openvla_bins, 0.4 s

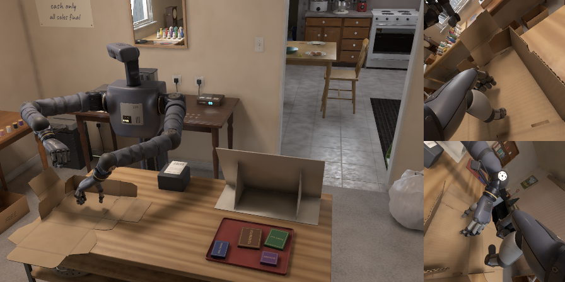R -610 117 1578, 12 99 8, 79 -4 -61, 7, tips 16 21 106, 21 42 64, 6 44 74, -10 41 65, -21 39 60. L -501 248 1608, 3 90 43, 99 4 -16, 58, tips 17 -14 125, 21 -87 125, 4 -88 126, -12 -86 122, -28 -88 109. Base. Camera 945, -3 -90 -43

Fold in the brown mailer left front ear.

133 159 149 157 163 145 17 128 128 128 128 128 128 128 128 128 128 128 128 128 128 128 166 93 149 118 89 109 165 127 130 128 128 128 128 128 129 128 128 128 128 128 128 128 128 128 128
